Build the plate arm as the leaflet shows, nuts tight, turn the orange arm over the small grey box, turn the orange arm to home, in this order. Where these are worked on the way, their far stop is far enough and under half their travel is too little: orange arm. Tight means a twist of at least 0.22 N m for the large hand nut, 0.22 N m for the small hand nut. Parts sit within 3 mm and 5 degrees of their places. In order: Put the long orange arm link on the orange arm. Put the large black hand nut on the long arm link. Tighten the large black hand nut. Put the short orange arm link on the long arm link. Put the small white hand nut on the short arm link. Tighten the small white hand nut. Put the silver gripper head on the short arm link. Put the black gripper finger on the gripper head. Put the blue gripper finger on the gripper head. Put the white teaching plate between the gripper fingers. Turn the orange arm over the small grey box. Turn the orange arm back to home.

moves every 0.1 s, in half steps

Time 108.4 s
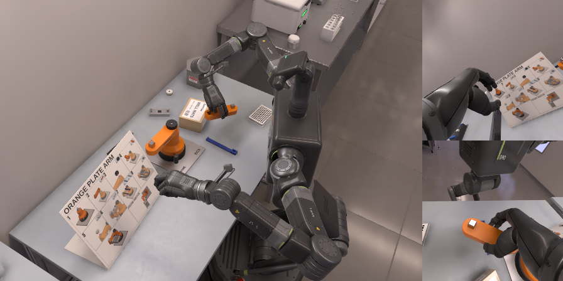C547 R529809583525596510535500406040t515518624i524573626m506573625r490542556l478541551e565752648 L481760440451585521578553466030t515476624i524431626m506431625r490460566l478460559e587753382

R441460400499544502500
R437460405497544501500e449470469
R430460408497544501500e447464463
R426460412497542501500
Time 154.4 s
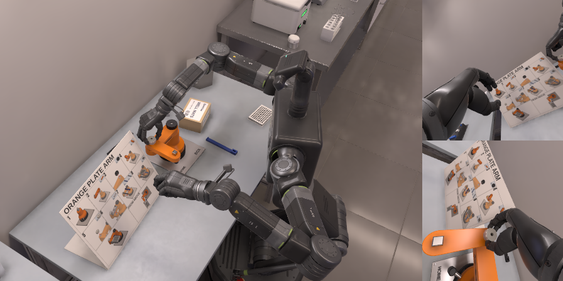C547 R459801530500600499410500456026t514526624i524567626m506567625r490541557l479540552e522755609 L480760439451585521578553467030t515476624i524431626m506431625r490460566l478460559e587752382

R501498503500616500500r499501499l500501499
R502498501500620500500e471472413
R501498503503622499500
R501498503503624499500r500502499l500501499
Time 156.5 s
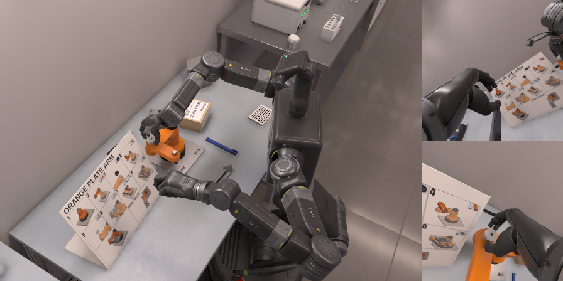C547 R459801530500600500427500568039t515520625i524574626m506574625r490542557l478542552e515748586 L480760439451585521578553467030t515476624i524431626m506431625r490460566l478460559e587752382

R502498501500380500500t500498500m500501500r500499506l501497504e525508606
R502498501500380500500r500500504l501499505
R502498501500382500500r500500504l501500504e528520585
R501498503497388501500l500500502
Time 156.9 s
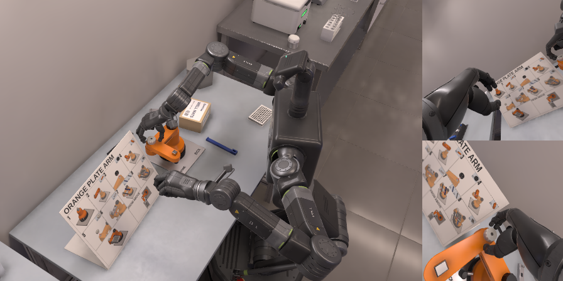C547 R459801530500600501401500485046t515516625i523577626m506577625r490541564l479539558e520750605 L480760439451585521578553467030t515476624i524431626m506431625r490460566l478460559e587752382

R498498503497396501500r500500502l500500501
R498498503497402501500r500500501
R499498502498404499500r500500501
R499498502498406499500
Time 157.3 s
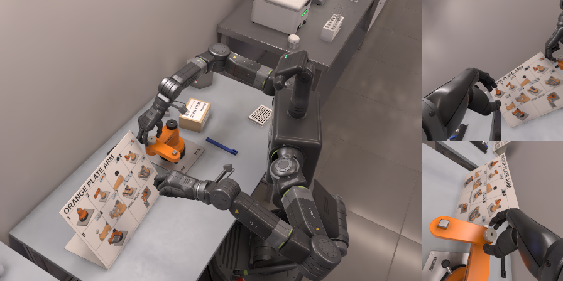C547 R459800530500600501432500427046t515516625i523577626m506577625r490540566l478539559e522758611 L480760439451585521578553467030t515476624i524431626m506431625r490460566l478460559e587752382

R499498502498404499500
R499500502499398502500
R502500501499392502500
R502500501499394502500
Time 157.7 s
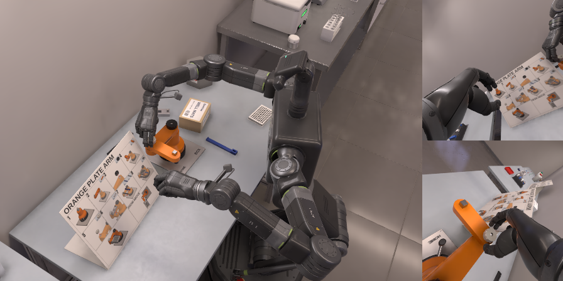C547 R459801530500600500491500400046t515516625i523577626m506577625r490540566l478539559e518765602 L480760439451585521578553467030t515476624i524431626m506431625r490460566l478460559e587752382

R502498501500398500500
R502498501500426500500
R502496501502462501500
hold
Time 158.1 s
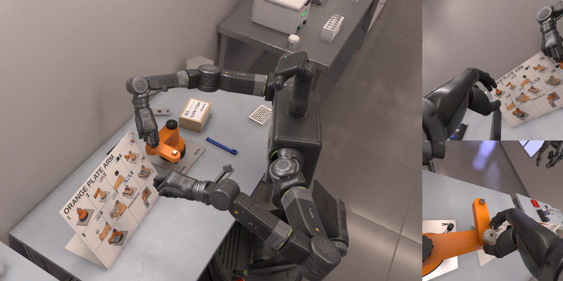C547 R459801530500600499540499408046t515516625i523577626m506577625r490540566l478539559e513764585 L480761439451585521578553467030t515476624i524431626m506431625r490460566l478460559e587752382

R502498505502498501500
hold
hold
R502498501500504500500t500504500i500495500m500496500
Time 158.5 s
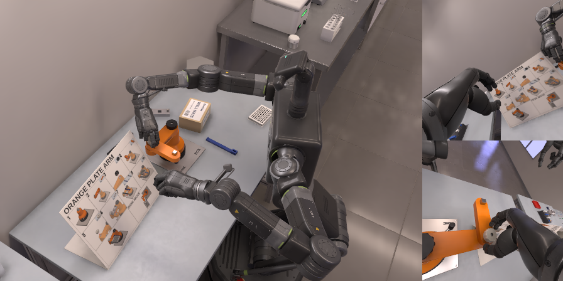C547 R459801530500600499541499409046t515516625i523577626m506577625r490540566l478539559e513764584 L480760440451585521578553466030t515476624i524431626m506431625r490460566l478460559e587752382

R502498501500506500500t500505500i500494500m500495500
R503498504500506500500t500505500i500493499m500495500
R503498502500506500500t500505500i500493499m500495500
R501498503500506500500t500504500i500494500m500495500
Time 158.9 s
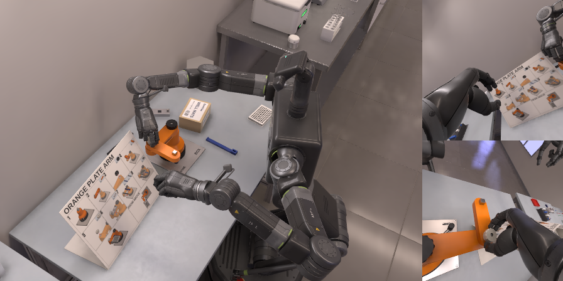C547 R459800530500600500538500408034t515521625i523570625m506571625r490540566l478539559e513764586 L480760439451585521578553467030t515476624i524431626m506431625r490460566l478460559e587752382

R501498503500508500500t500505500i500499500m500495500
R501498503500510500500t500500499i500501500m500495500
R501500503500520500500t501506499i500496499m500498499
R501500503500552500500t502516496i499490498m500494497r500500497l500500498e517502567
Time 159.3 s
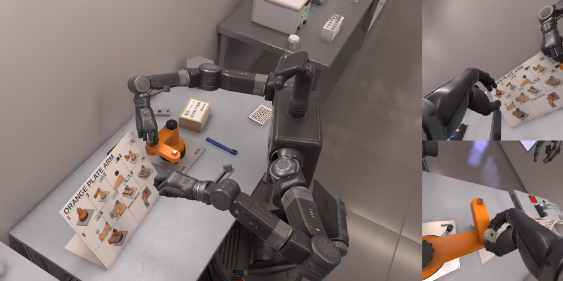C547 R459800530500600500533500406030t515523624i524569626m506568626r490540566l478539559e514765589 L480760439451585521578553467030t515476624i524431626m506431625r490460566l478460559e587752382

R501498503500586500500t502518496i499490498m500493497l501500497
R503498504499606502500t502519495i498490497m500493497r500500497
R503498502499608502500t503520494i498488496m500491496r500500497l501501498
R503498502497604501500t503523493i498486496m500490496r500500497l501501498
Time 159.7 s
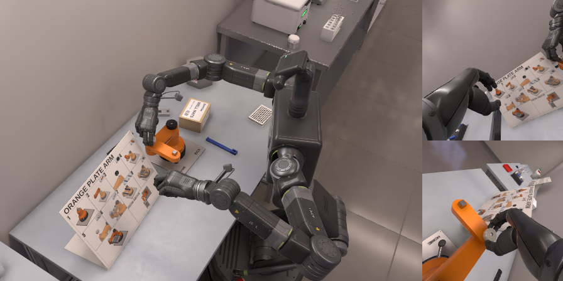C547 R459801530500600501470500405027t514526624i524568625m506567625r490540562l479540556e519764606 L480760440451585521578553466030t515476624i524431626m506431625r490460566l478460559e587752382

R502498501498600499500t504525492i498485496m499488496r500500497l500500498e519454536
R502498501498600499500t505525492r500500497l500500498
R502496501500600500500l500500498e502460497
R502498501500602500500r500501498l500501498
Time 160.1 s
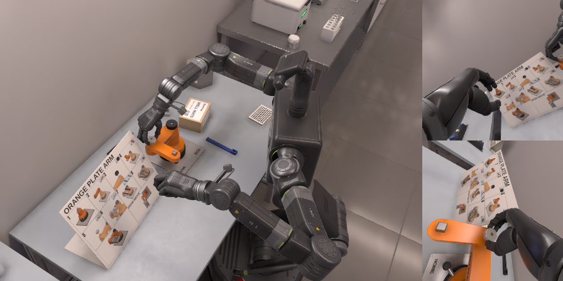C547 R459801530501600499418500443026t514526624i524567625m505567625r490540559l479540553e522756611 L480760439451585521578553467030t515476624i524431626m506431625r490460566l478460559e587752382

R502498501502608501500
R502498501502614501500
R502498501502622501500r500501499l500501499e470472407
R502498501500624500500
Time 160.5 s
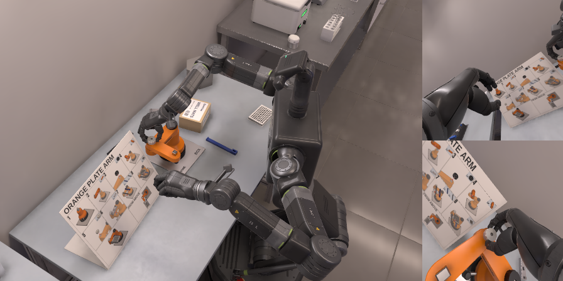C547 R459801530500600499400500504026t514526624i524567625m505567625r490541558l479541552e518751600 L480760439451585521578553467030t515476624i524431626m506431625r490460566l478460559e587752382

R502496501501622498500
R501498503501624498500r499501499e478498380
R501496503503622499500e486498375
R502496501503618499500
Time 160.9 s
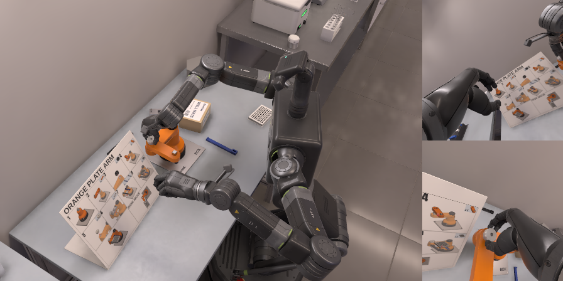C547 R459801530499600499442501581026t514526624i524567625m505566625r490542556l478542551e514750579 L480760439451585521578553467030t515476624i524431626m506431625r490460566l478460559e587752382

R502496501501582498500
R503496502501540498500
hold
Rt506523493m500490496r500501499
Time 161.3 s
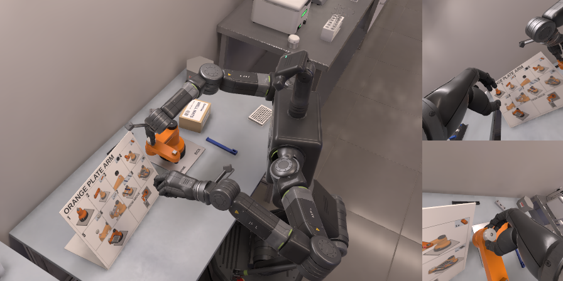C547 R459801530499600500475500597026t514526624i524567625m505566625r490542556l478542551e513752569 L480760439451585521578553467030t515476624i524431626m506431625r490460566l478460559e587752382

Rt505518495i498489497m501493497
Rt505520494i498488496m500492497
Rt504523493i498486496m500491496
Rt504526491i497485495m500489495
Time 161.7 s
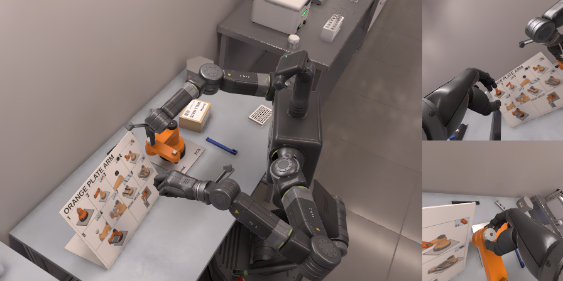C547 R459801530500600500475500597026t515526624i524567625m506566625r490543556l478542551e513752569 L480760439451585521578553467030t515476624i524431626m506431625r490460566l478460559e587752382

Rt504523493i498486496m500491496
Rt503518495i498488496m500493497
Rt504520494i498487496m500492497
Rt503518495i498488497m500493497
hold
Rt502510498i499493499m500496499
R501496503500496500500t500501500i500499500m500499500
R501496503500490500500t500499500i500501500m500501500
R502496501500478500500t500499500i500501500m500501500e502488517
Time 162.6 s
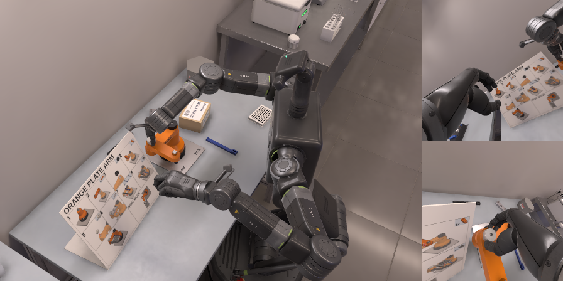C547 R459801530500600500471500596030t515523625i524569626m506568625r490543556l478542551e513752569 L480760439451585521578553467030t515476624i524431626m506431625r490460566l478460559e587752382

R502496501500456500500t500499499i500502499m500502499
R501498503500422500500t500498500i500502500m500503500
R501498503498394499500t500493500i500508500m500508500r500499502l500499501e510482600
R503498504498382499500i500507500m500508500r500498506l500500503
